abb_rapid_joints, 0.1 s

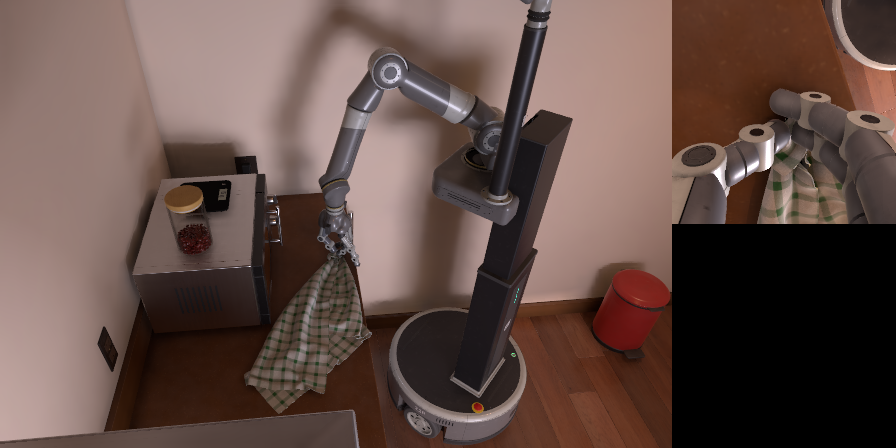R joints -39 52 10 110 -30 23 -134, 389 367 948, 0 1 -100, -96 -29 0, 0, tips 0 -7 174, 30 -3 173, 0 14 179, -30 94 176. Torso joints 990. Camera -479 1373 2166, 50 -58 -64, -77 -64 -1
MoveAbsJ [-39.0,52.3,10.5,109.8,-30.4,22.9,-134.0], vmax, fine, tool0;
g_MoveTo 0.0;
Set_thumb [0.0,-7.0,173.8];
Set_index [30.3,-2.6,172.6];
Set_middle [0.0,14.4,179.1];
Set_ring [-30.3,94.4,176.5];
Set_torso [990.0];

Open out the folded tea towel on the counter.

Set_thumb [0.0,6.0,167.8];
Set_index [30.3,-2.5,172.4];
Set_middle [0.0,-3.6,172.2];
Set_ring [-30.3,96.4,175.5];
